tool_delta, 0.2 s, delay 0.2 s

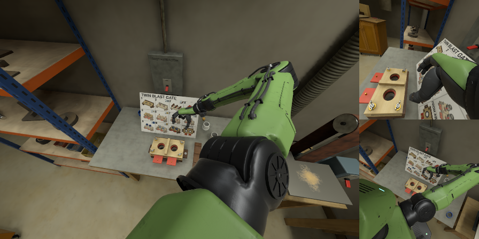R 3 597 434, -27 92 -29, -88 -12 46, 66, tips 15 6 124, 23 88 125, 7 87 125, -10 40 66. Base. Head -49 52. Camera 806, 0 78 62, 100 0 0

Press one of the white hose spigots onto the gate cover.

R474448510508499488501t500500500i500500500m500500500r500500500 B500500500
